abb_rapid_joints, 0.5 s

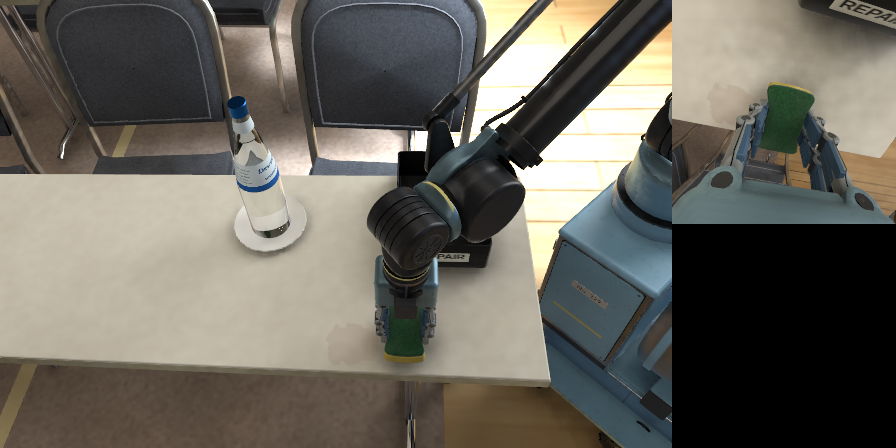R joints -82 22 122 -1 90 127, 354 659 50, 0 0 -100, -71 -70 0, 49. Camera 58 965 872, 50 -34 -79, -65 -76 -8
MoveAbsJ [-81.7,22.4,121.9,-0.6,89.8,126.9], vmax, fine, tool0;
g_MoveTo 49.2;

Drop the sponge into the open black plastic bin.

MoveAbsJ [-76.4,10.6,114.6,-0.7,89.8,121.6], vmax, fine, tool0;
g_MoveTo 46.7;
